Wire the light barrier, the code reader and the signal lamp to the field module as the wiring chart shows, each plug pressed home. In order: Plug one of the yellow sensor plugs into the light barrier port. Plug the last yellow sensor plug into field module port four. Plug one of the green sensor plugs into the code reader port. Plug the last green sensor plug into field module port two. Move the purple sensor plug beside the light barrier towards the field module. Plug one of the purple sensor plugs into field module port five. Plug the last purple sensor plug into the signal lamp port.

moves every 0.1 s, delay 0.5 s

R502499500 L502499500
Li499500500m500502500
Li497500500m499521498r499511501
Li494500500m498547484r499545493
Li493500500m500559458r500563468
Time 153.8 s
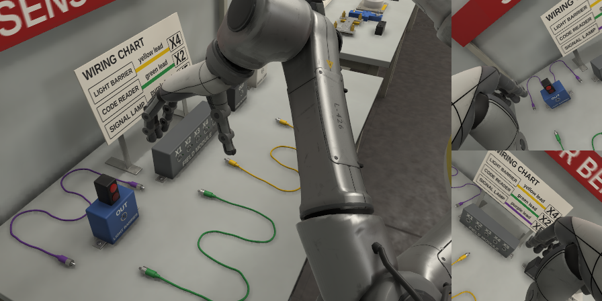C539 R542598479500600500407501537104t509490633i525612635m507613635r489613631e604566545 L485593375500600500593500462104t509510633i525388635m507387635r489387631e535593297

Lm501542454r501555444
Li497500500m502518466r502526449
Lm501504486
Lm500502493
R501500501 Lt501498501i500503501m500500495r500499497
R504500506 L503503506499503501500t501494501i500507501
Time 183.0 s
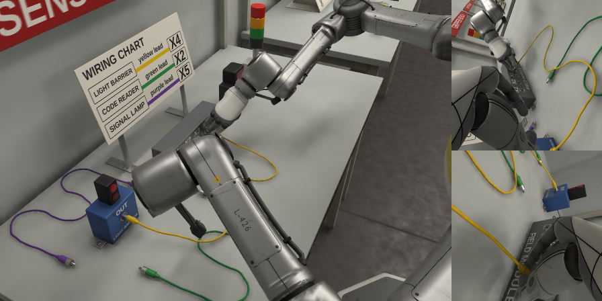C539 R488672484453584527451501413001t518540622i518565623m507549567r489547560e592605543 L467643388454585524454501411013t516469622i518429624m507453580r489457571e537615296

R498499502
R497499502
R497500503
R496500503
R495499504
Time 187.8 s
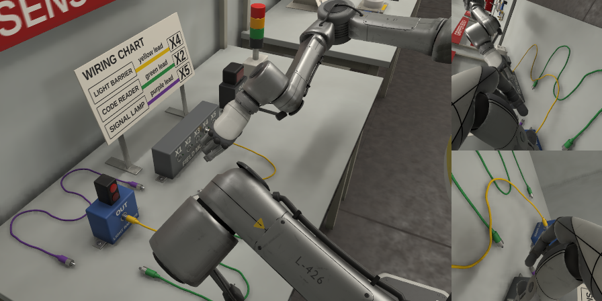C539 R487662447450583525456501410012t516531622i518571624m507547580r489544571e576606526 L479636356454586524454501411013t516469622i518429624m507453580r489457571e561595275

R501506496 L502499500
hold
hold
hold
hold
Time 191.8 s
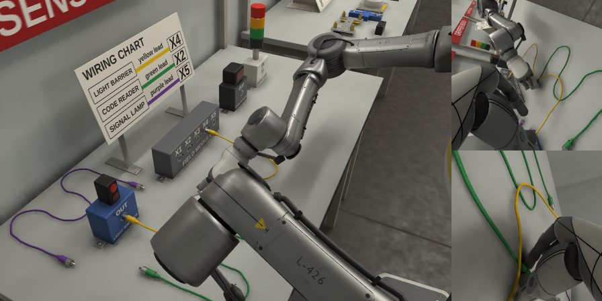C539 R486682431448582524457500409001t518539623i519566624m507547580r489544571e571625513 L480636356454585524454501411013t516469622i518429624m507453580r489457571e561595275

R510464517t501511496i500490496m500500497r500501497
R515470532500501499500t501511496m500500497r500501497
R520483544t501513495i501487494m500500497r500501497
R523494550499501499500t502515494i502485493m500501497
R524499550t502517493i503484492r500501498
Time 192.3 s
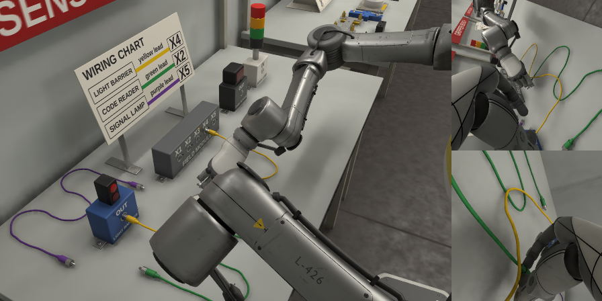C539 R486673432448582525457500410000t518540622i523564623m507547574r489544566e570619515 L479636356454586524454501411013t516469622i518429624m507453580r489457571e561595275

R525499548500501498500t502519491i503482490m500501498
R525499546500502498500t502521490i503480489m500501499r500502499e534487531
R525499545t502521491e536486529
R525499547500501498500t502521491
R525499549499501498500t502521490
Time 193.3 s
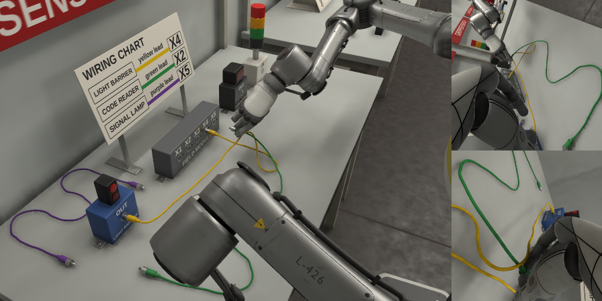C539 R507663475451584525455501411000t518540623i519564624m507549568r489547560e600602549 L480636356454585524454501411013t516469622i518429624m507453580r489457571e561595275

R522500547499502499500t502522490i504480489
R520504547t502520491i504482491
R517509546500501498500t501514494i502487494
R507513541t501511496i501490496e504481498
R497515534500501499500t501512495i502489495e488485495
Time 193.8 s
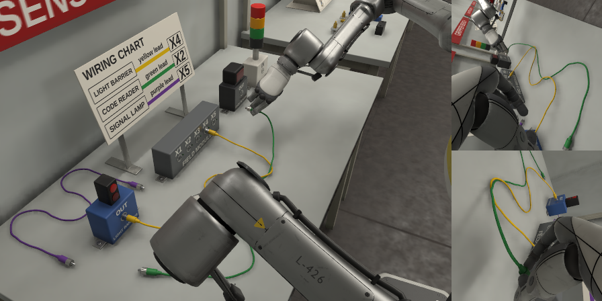C539 R520663504453585526453500412001t518540623i518564623m507549568r489547560e622594559 L480636356454585524454501411013t516469622i518429624m507453580r489457571e561595275

R489511525t501511496i502490496
R485506517t501513495i502488495
R486502511t502515493i503486493e477488492
R490501507t502517492i503484492
R496500503t502519491i503482491
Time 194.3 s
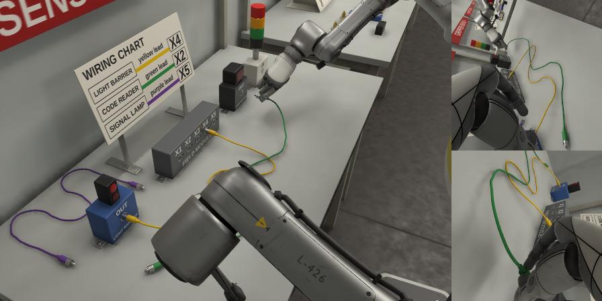C539 R527668528455586525451500413001t518540623i519564624m507549568r489547560e636584562 L480636356454585524454501411013t516469622i518429624m507453580r489457571e561595275

R500499501t502514494i502487494
Rt501511496i502490496
Rt501511496
Rt501511496
Rt501511495
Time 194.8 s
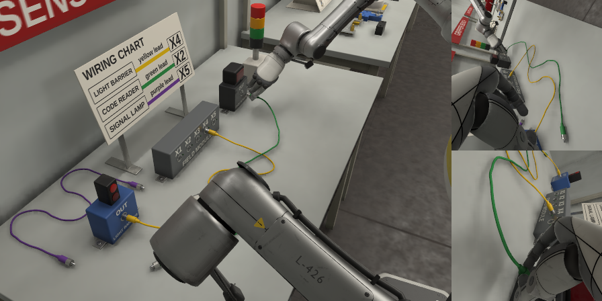C539 R520671536455586525451500413000t518540623i519564624m507549568r489547560e626578558 L479636356454586524454501411013t516469622i518429624m507453580r489457571e561595275

R502500498
hold
R502500498
hold
hold
hold
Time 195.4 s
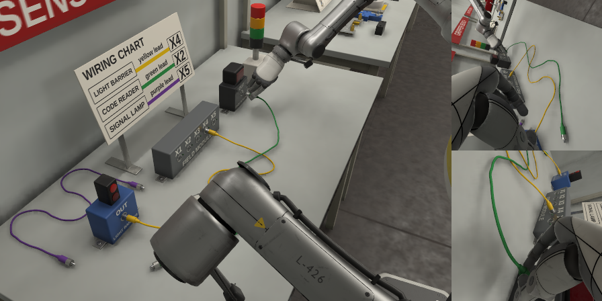C539 R520671536456586526451501413001t518540623i519564624m507549568r489547560e625577558 L480636356454586524454501411013t516469622i518429624m507453580r489457571e561595275

hold
hold
hold
hold
R500499501
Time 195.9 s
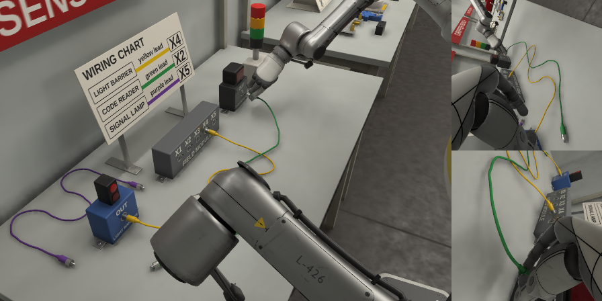C539 R520671536456586526451501413001t518540623i519564624m507549568r489547560e626578558 L480636356454585524454501411013t516469622i518429624m507453580r489457571e561595275

R498499502500500499500
R497499502
R497499501499501499500t502512495i502489495
R497499502t502511496
R497499502t501511496
R497499501
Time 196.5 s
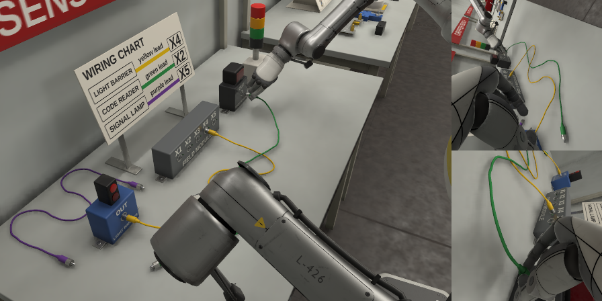C539 R520671536456586526451501413001t518540623i519564624m507549568r489547560e625578558 L480636356454585524454501411013t516469622i518429624m507453580r489457571e561595275

R498500501
hold
R499499501t502513494i502488494
R498499501t502515493i502486493
Rt502517492i502484492
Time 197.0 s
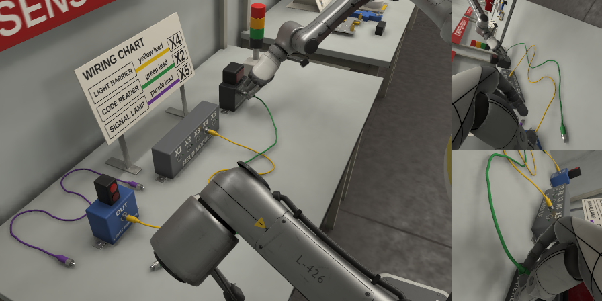C539 R517671537457587525450501414001t518540623i519564624m507549568r489547560e623579557 L480636356454585524454501411013t516469622i518429624m507453580r489457571e561595275

R499499501t503519492i503483491
Rt503521491i504481490
R499500501t503522490i503480489
Rt503522490
R499499500t504522490
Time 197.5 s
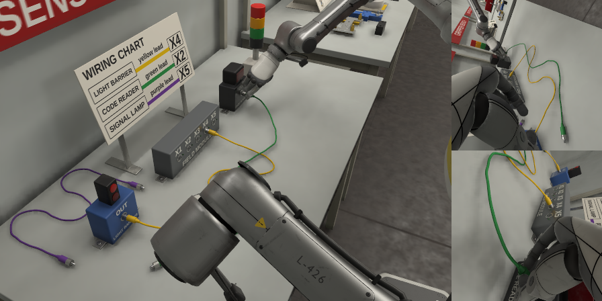C539 R516671538457587525450501414001t518540623i519564623m507549568r489547560e623580558 L480636356454585524454501411013t516469622i518429624m507453580r489457571e561595275

hold
hold
R498499500
hold
R498499501
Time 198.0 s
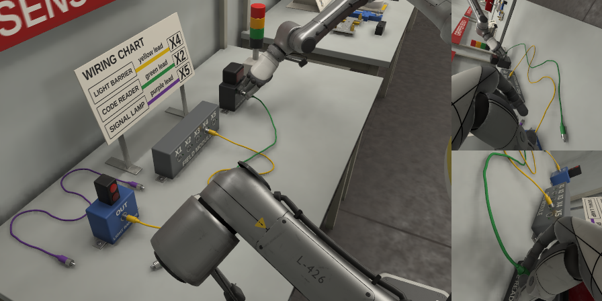C539 R516671538457587525450501414001t518539623i520563624m507549568r489547560e623580558 L480636356454585524454501411013t516469622i518429624m507453580r489457571e561596275

R497499501
R497499501
R496499502
R495499503
R495499503
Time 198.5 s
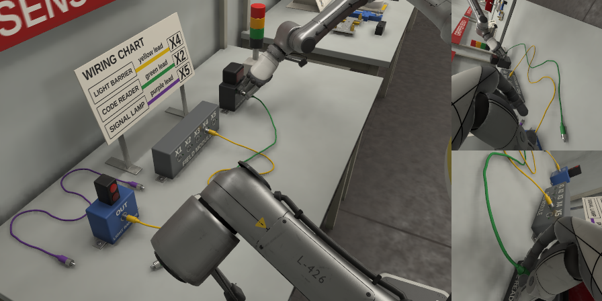C539 R516671538458587525450501414001t518539623i520563624m507549568r489547560e623580558 L480636356454585524454501411013t516469622i518429624m507453580r489457571e561596275

R495499503
R495499503
R494499503
R493500504
R492500504t502522490
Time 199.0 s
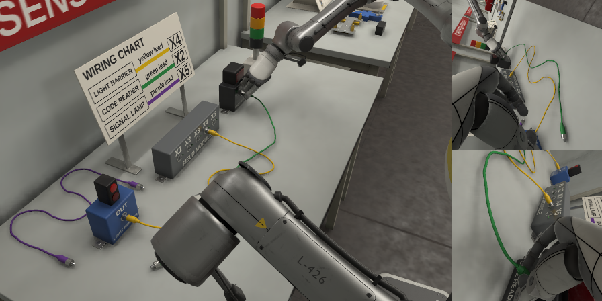C539 R515671539458587525450501414000t518539623i520563624m507549568r489547560e622582558 L480636356454585524454501411013t516469622i518429624m507453580r489457571e561596275

R501500500500500500500t502522490
R501500500t502522490
Rt502522490
Rt502522490
Rt502522490
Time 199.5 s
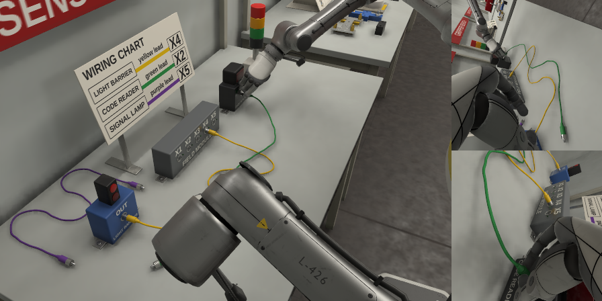C539 R515671539458587525450501414001t518539623i521563623m507549568r489547560e622583558 L480636356454585524454501411013t516469622i518429624m507453580r489457571e561596276

Rt502522490
R500500500500500501500t502522490
R501499500t502522490
R502499499t502522490
R503500499t502522490
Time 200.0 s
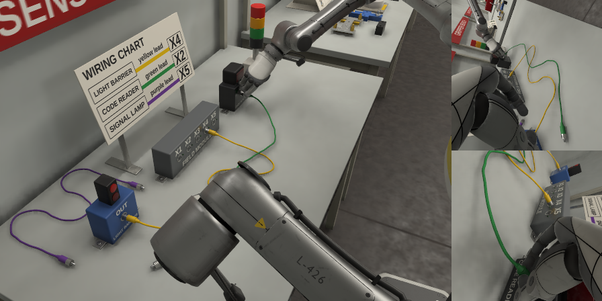C539 R515671539458587525450501414001t518539623i520563623m507549568r489547560e622582558 L480636356454585524454501411013t516469622i518429624m507453580r489457571e561596275

Rt502519492i502484492
Rt502514494i501488494
Rt502516493i500487493
Rt502518492i499485492
R502499499t502519492
Rt502518492
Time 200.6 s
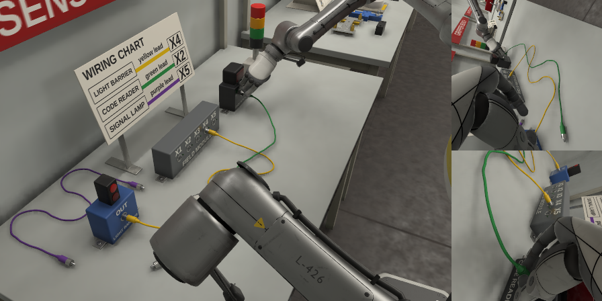C539 R515671539457587525450500414001t518539623i520563623m507549568r489547560e622582558 L479636356454586524454501411013t516469622i518429624m507453580r489457571e561595275

Rt501512495i502489495 L501500501500498500500
Rt500503499i500497499 L500504505500494500500
Rt500499500i500501500 L498509509500488501500
L495514513500482502500
R501500501t500499500i500501500 L493517516500477502500
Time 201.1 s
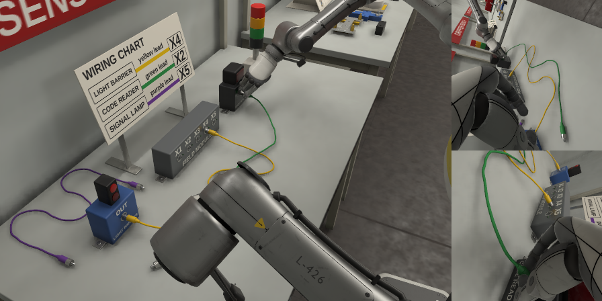C539 R515671538457587525450500413001t518539623i519564624m507549568r489547560e623582558 L480636356454586524454501411013t516469622i518429624m507453580r489457571e561595275

Rt500499500i500501500 L492519519500474502500
Rt499496499i499503499 L492520521501473503500
Rt499492499i499507499m500499505r500498504e499502500 L492520523501473503500e483543509
R502497499i499508499m500498508r500497507 L492520523500473503500e478561516
R504491497t499496500i499504500m500498508r500497507 L490520522500472504500
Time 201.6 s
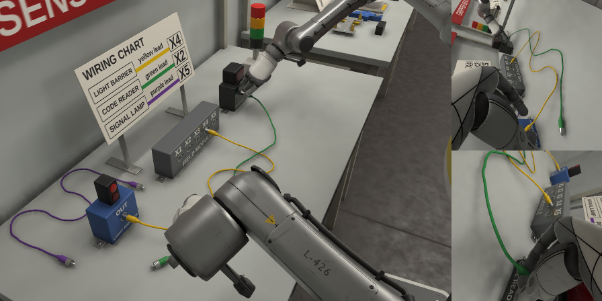C539 R515671538457587525450500413003t517538623i518565624m507549568r489547560e623582558 L477641359450585515471500404013t516469622i518429624m507453580r489457571e561594275

R508484495t500499500i500499501m500500506r500499506 L489522522500473504500
R512475493m500500505r500500504e512484500 L488525522500477503500
R517469491500499500500r500500503e517480500 L489528520499482502500
R525466488500498500500 L491527516499489502500
R531468485500498500500 L494524513
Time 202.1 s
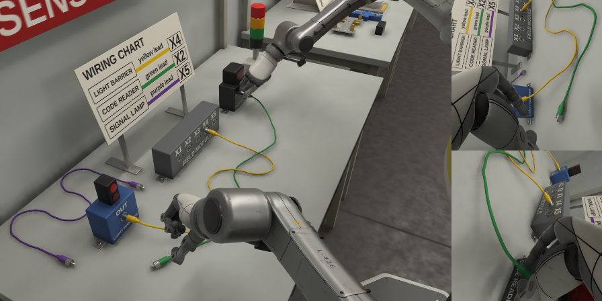C539 R515671539457587525450500414012t516531622i518572623m507547572r489545564e623582558 L472652369448585488520499402013t516470622i518429624m507453580r489457571e554609280

R532471483500498500500r500500501 L496519509
R529476484500498500500 L498512505500499501500
R524480486500498499500 L499505503
R520483488
R516487490
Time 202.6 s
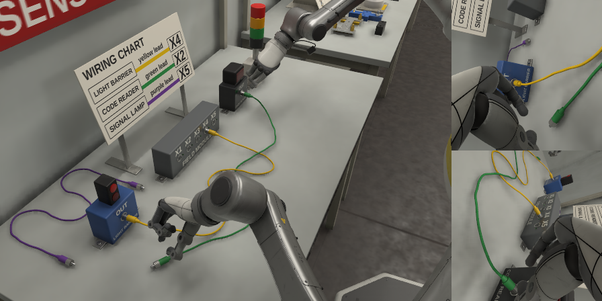C539 R522658535457587525451500413012t516530622i518571624m507547580r489544571e632573558 L465667378453583469555500416013t516470622i518429624m507453580r489457571e544636296

R512491493499499500500
R507495496
hold
hold
hold
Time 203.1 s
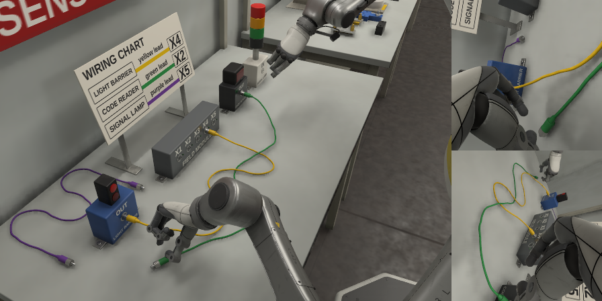C539 R537645528456586524453501411012t516530622i518571624m507547580r489544571e648568559 L464673381453582468556500417013t516470622i518429624m507453580r489457571e543642300

hold
L501499499
hold
hold
L500504499
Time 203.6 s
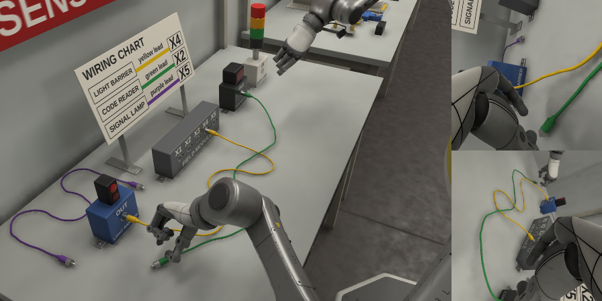C539 R540643526456587523454500411012t516530622i518571624m507547580r489544571e652567559 L464673381453582468556500417013t516470622i518429624m507453580r489457571e543642300

L499509499
L500512499
L501514499500501500500
L500514499
L500512500
L500508500
L500505500
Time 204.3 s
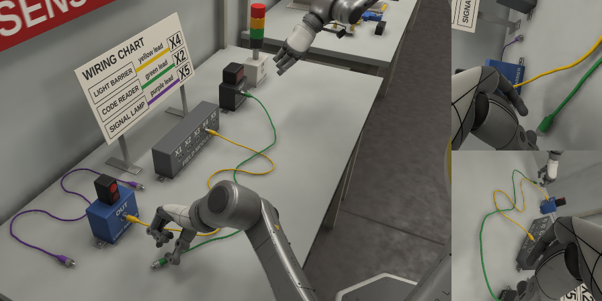C539 R540643526456587523454500411012t516530622i518571624m507547580r489544571e652567559 L463675381453582468556500417013t516470622i518429624m507453580r489457571e544643300

hold
hold
L502501500t500498500i500502500
L503502500t501495500i501505500
hold
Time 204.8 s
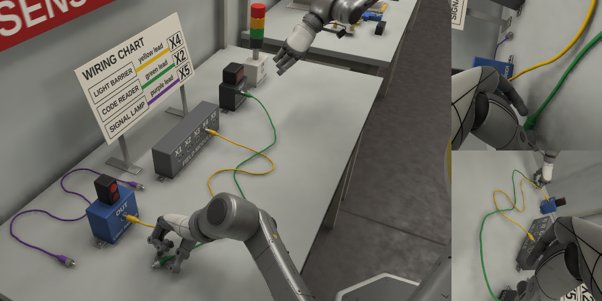C539 R540643526456587523454500411012t516530622i518571624m507547580r489544571e652567559 L463682381453582469556500417013t516470622i518429624m507453580r489457571e545646301

Lt501495500i501505500
Lt501495500i501505500
Lt501495500i501505500
Lt501495500i501505500
Lt500497499i500504499
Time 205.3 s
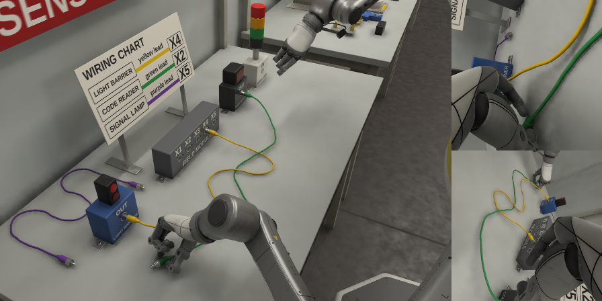C539 R540643526456587523454500411012t516530622i518571624m507547580r489544571e652567559 L463682381452582469555501417009t517467622i518431624m507453580r489457571e546647301

Lt501490496i502511495m500500498r500500498
L501501498t502483492i504518490m500500496r500500497
L501494498t502481491i504520489r500500497
L501484499t502481492i503519490m500500497r500500497
L502471501t501483493i500516492m500500497r500500497
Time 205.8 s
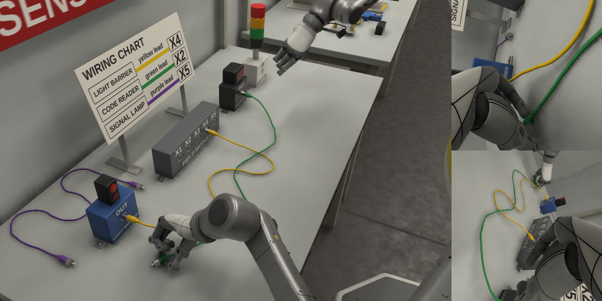C539 R540643526456587523454500411012t516530622i518571624m507547580r489544571e651567559 L463682381452582469555501417002t518461623i518434624m507453580r489457571e546647301

L504463506500502500500t501488496i500511495m500500497r500500497
L510464519500508499500t501490496i502509496m500500497r500499497
L517470534501515498500t501490496m500500497r500499497
L520482543502518497500t501490496m500500497r500499497
L520493548502520496500t501488495i501511495m500500497r500499497
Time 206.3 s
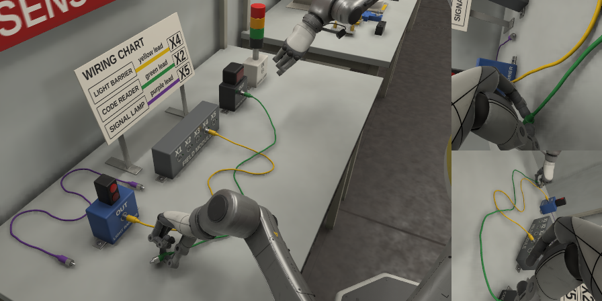C539 R540643526456587523454500411012t516530622i518571624m507547580r489544571e651568559 L463678381453582469555500417000t518461622i519436623m507453575r489457567e545645301

L520499551501521496500t502486494i502513494m500499497
L520499552501522496500t502484493i503514493r500499499
L521499550501522496500t502482492i503516492r500498499
L523499550501521496500t502480491i503518491
L524498550501521496500t502480491
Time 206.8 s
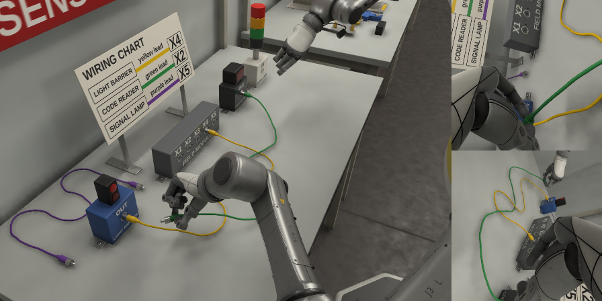C539 R540643526456587523454500411012t516530622i518571624m507547580r489544571e652567559 L470664398449584481535500406000t518461622i519436623m507453571r489455562e538637303

L523498551501521496500t502480491
L520502550501521496500t502480491
L515507547500520496500t502480491
L506511542500516497500t502480491
L496514535500511498500t502480491
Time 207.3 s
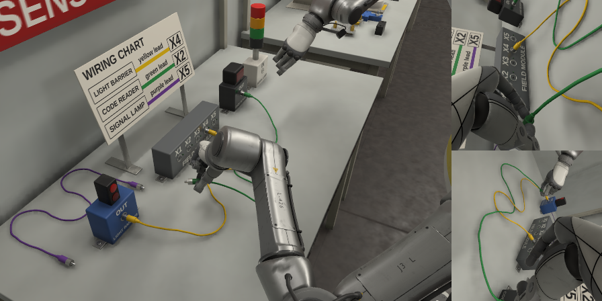C539 R540643526456587523454500411012t516530622i518571624m507547580r489544571e652567559 L481664426452588501496499400001t518461622i519436623m507452568r489453560e529636317

L488512526501507499500t502480491
L483507519t502480491
L484504511500501500500t502480491
L488501507t502480491
L494500503t502480491
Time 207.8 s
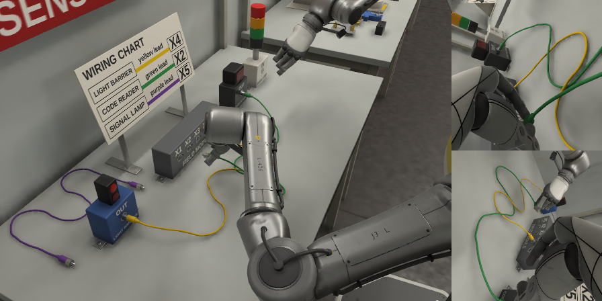C539 R540643526456587523454500411012t516530622i518571624m507547580r489544571e652567559 L488667452460590516463500407000t518460622i519436623m507452568r489453560e520634337

Lt501485494i502513494m500499499
Lt501491496i501508497
Lt501491496
Lt501491496
Lt501491497
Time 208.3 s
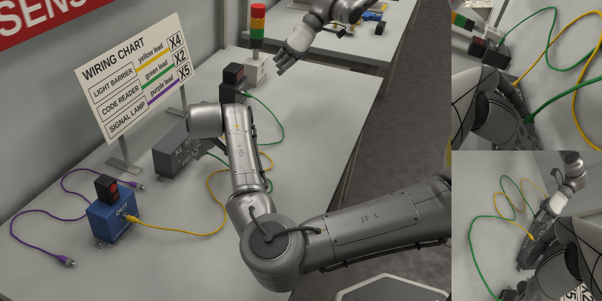C539 R540643526456587523454500411012t516530622i518571624m507547580r489544571e652567559 L480671461462591517458500409000t518460622i519436623m507452568r489453560e518633349

L500499498
hold
hold
hold
L501500500502500502500
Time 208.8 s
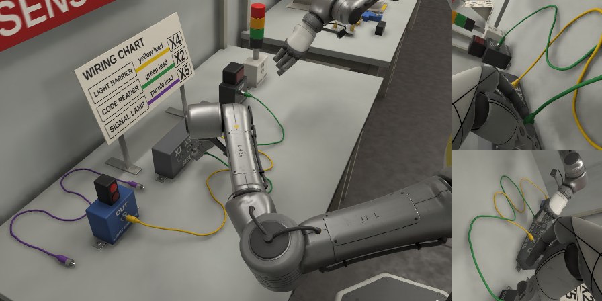C539 R540643526456587523454500411012t516530622i518571624m507547580r489544571e652567559 L480671461462591518459500409002t518461622i519436623m507451567r489453560e518633349

L501501501503501506500
L500501500504502508500
L500501500504502507500
L499501501503501505500
L497500502
L497499502
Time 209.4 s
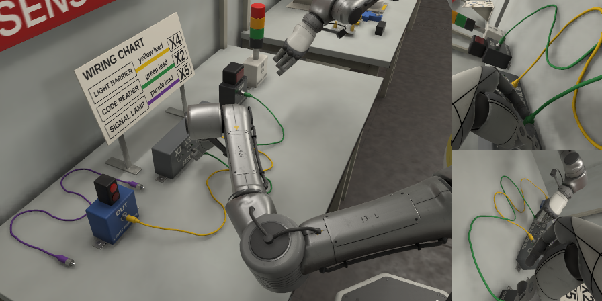C539 R540643526456587523454500411012t516530622i518571624m507547580r489544571e652567559 L480671461461590519459501409002t518461622i519436623m507451567r489453560e518634349

L498499501
L499499500
L499499501t502488495i502510496
L499499501t502486494i502511495
L499499501t502484493i503513494
